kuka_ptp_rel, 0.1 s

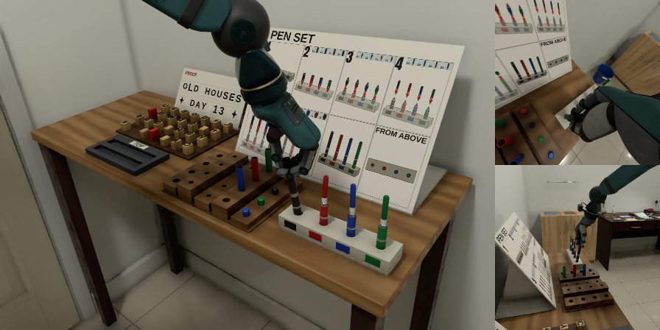R joints 21 38 88 36 35, 634 -189 924, -8 40 -91, 59 -72 -37, 0, tips 15 46 121, 26 55 126, 5 52 123. Torso joints 605. Camera 322 -692 1257, 39 78 -48, 88 -48 -7

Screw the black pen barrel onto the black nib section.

PTP_REL {A1 -0.05, A2 1.33, A3 -2.80, A4 3.51, A5 0.00}
GRIP(0.4)
